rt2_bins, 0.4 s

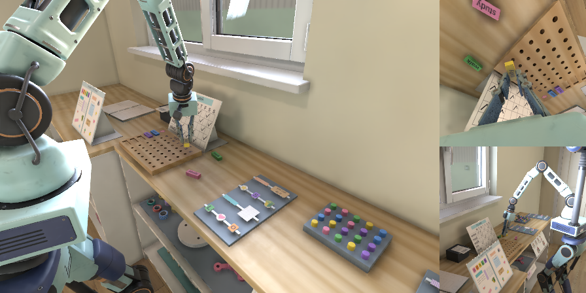R 408 380 853, 6 28 -96, -97 23 1, 19. Base. Camera 204 -481 1281, 33 82 -48, 92 -38 -2

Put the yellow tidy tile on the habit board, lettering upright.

0 76 186 128 132 128 164 237 128 128 128
